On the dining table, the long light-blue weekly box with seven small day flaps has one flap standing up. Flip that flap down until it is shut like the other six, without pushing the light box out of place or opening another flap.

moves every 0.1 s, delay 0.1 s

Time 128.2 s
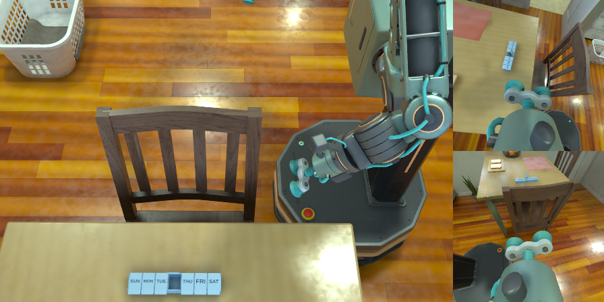C557 R507725518479557421403476509040e559667622 L533710373433574501506504600040e575623427

hold
L493504499499501499500e484505500
L482510496496504497500e465512499
L469518493493506494500e457516498
L459524491492508493500e455519498
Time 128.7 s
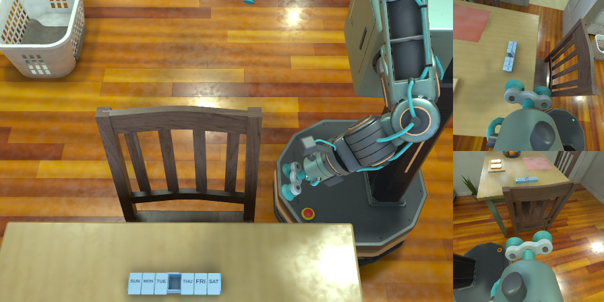C557 R507725518479557421403476509040e559667622 L525714371437578500512509599040e562628426

L456526490491509493500e455523499
L456528490490509492500e459524500
L456529490489509492500e465523500
L457529490489509493500e466526500
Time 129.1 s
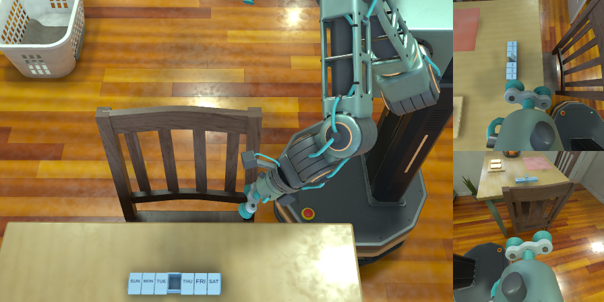C557 R507725518479557421403476509040e559667622 L505726366448585497528520594040e544638425

L457529489490509493500e465530501
L457531489490509492500
L459533488489510492500
L461534488489510493500
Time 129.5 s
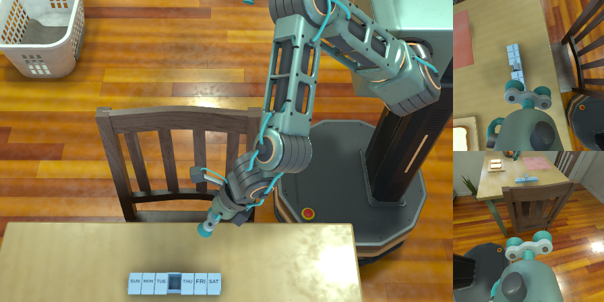C557 R507725518479557421403476509040e559667622 L486740361458590491544529585040e530652424

L464537487489509493500
L468541486489509492500e473542497
L477537488491508493500e478538498
L488528491493506496500e486527499
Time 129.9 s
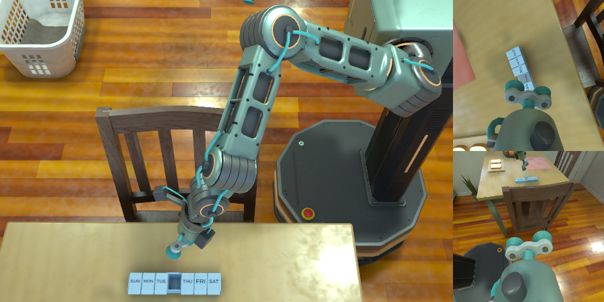C557 R507725518479557421403476509040e559667622 L473757356467593483559534573040e518669422

L496516494496503498500e493516500
L500505498e498506500
hold
hold
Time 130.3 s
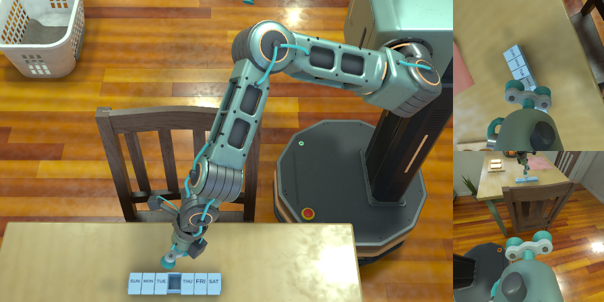C557 R507725518479557421403476509040e559667622 L472762355469593481562535570040e517674422

L499501500
L494504499
L489507496
L485510493
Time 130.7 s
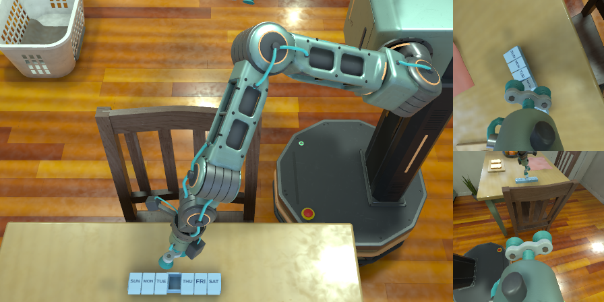C557 R507725518479557421403476509040e559667622 L469763354469593481562535570040e516675420

L485513490
L489511489
L495507489
L498504490
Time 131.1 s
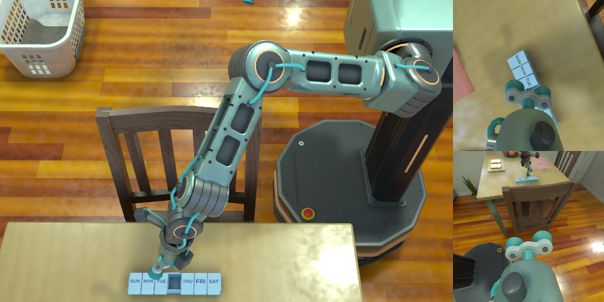C557 R507725517479557421403476509040e559667622 L464768349469593481562535571040e515680414

L500504491
L500504491
L500505492
L500505492
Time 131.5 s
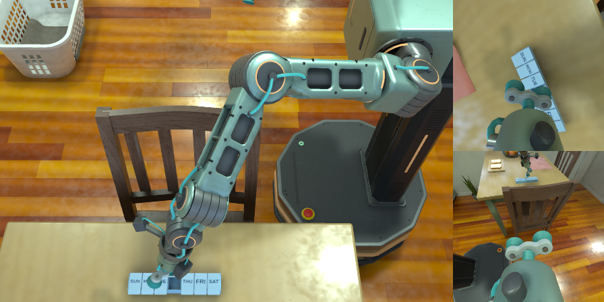C557 R507725518479557421403476509040e559667622 L464770345469593481562535570040e515682410

L500506493
L500507494
L500507494
L500507495
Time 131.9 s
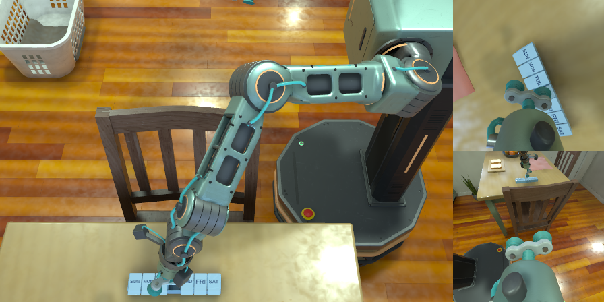C557 R507725518479557421403476509040e559667622 L464773343469593481562535570040e515685407

L500508496
L500509497
L500509498
L500508499
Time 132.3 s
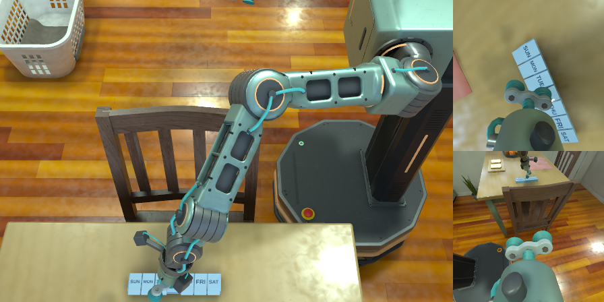C557 R507725518479557421403476509040e559667622 L464777341469593481562535570040e515688405

L499506499
hold
hold
hold
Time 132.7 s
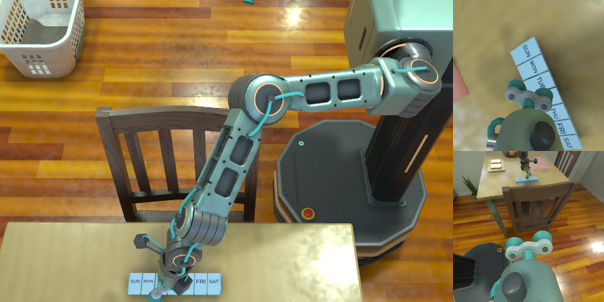C557 R507725518479557421403476509040e559667622 L464778341469593481562535570040e515689405

L503492502e499496507
L506482504
L509471507
L513462508
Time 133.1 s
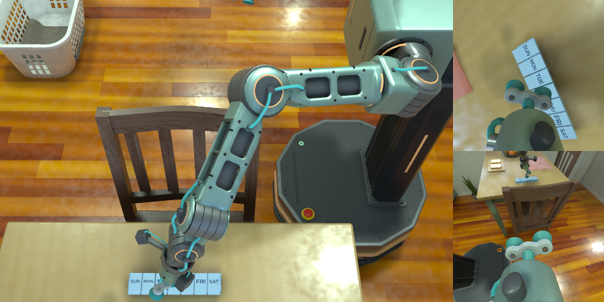C557 R507725517479557421403476508040e559667622 L466771342468593481561536570040e515683408

L515458509
L514458509e509471518
L511466507
L508477505
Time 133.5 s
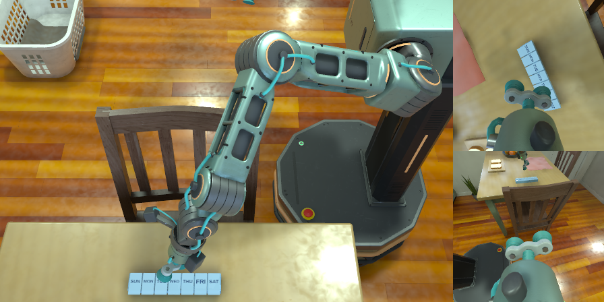C557 R507725518479557421403476509040e559667622 L472753346468593480561536570040e519671415

L504488502
hold
hold
hold
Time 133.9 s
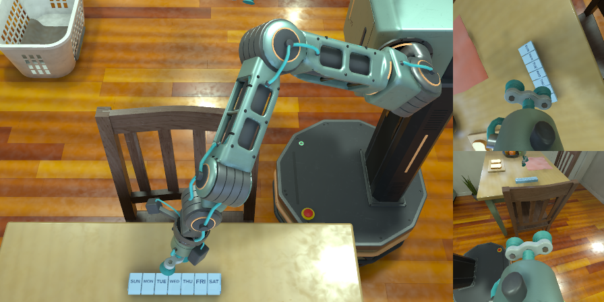C557 R507725517479557421403476509040e559667622 L473750347469593481561535570040e520668416

hold
hold
hold
hold
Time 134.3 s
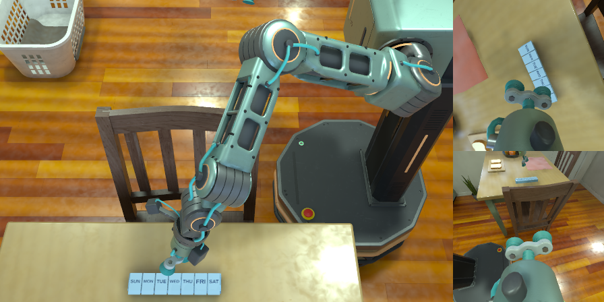C557 R507725518479557421403476509040e559667622 L473750347469593481561535570040e520668416

hold
hold
hold
hold
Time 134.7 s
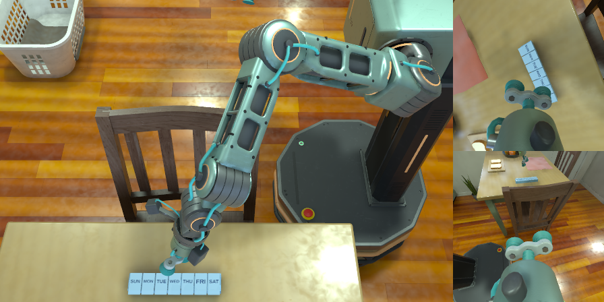C557 R507725518479557421403476509040e559667622 L473750347469593481562535570040e520668416

done
